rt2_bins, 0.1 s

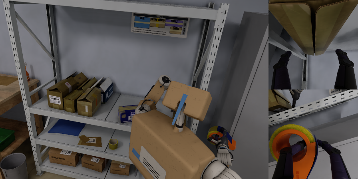R 446 17 247, 75 66 7, 16 -29 94, 20, tips 0 -23 145, 0 14 147. L 517 410 138, 51 49 -71, -69 72 0, 126, tips 0 74 146, 0 -73 147. Base. Camera -600 -496 976, 52 74 -43, 84 -54 7

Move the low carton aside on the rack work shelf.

0 128 128 128 128 128 128 244 128 128 128 128 128 128 128 127 129 128 128 128 0 128 128 128 128 128 128 128 128 128
